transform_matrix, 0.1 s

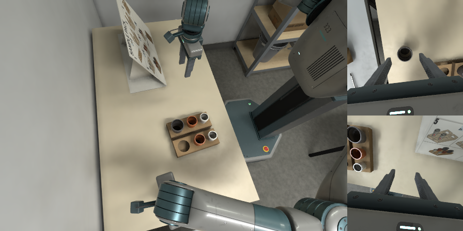R 608 -98 177, 0 0 -100, 16 -99 0, 62. L 746 392 126, 0 0 -100, 17 -99 0, 86. Camera 765 365 779, -12 -38 -92, -99 15 6
right matrix: 0.987 0.159 0.001 0.608 0.159 -0.987 0.001 -0.098 0.001 0.000 -1.000 0.177; gripper: 0.062
left matrix: 0.985 0.170 0.004 0.746 0.170 -0.985 -0.003 0.392 0.004 0.004 -1.000 0.126; gripper: 0.086

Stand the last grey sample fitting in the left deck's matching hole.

left matrix: 0.985 0.170 0.004 0.746 0.170 -0.985 -0.003 0.392 0.004 0.004 -1.000 0.121
